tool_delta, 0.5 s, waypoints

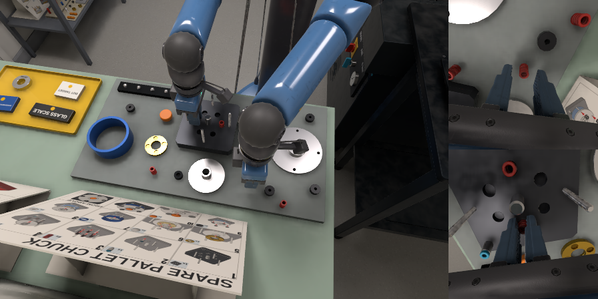R -85 608 410, 0 100 0, -21 0 -98, 12. L 56 608 243, 0 100 0, -9 0 -100, 32. Base. Camera 659, -1 89 46, 100 1 0

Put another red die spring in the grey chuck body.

R499500503500500500488 L500501514500500494500 B500500500
